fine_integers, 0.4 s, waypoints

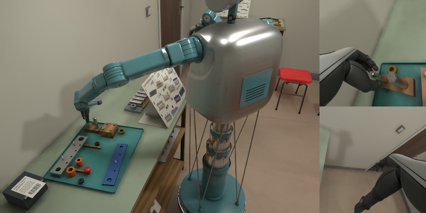R 515 -181 331, 0 0 -100, 100 0 0, 96, tips 15 -12 123, 21 106 124, 4 106 125. L 403 644 88, 0 0 -100, -100 0 0, 26, tips 15 -27 124, 24 -67 125, 6 -68 125. Base. Camera -749 801 898, 72 -40 -57, -50 -87 -3
51539,-18054,33073,-22200,-22227,-40,9600,1505,-1192,12311,2121,10562,12425,405,10616,12531,40263,64357,8838,-22155,22250,-48,2572,1539,-2650,12448,2411,-6656,12546,632,-6788,12496,0,0,0

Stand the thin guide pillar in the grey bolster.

51539,-18056,33072,-22201,-22226,-40,9600,1501,-1190,12311,2123,10560,12426,403,10614,12531,40264,64348,8862,-22157,22249,-49,1271,1548,-3308,12450,2414,-5779,12553,631,-6165,12500,2,-2,0
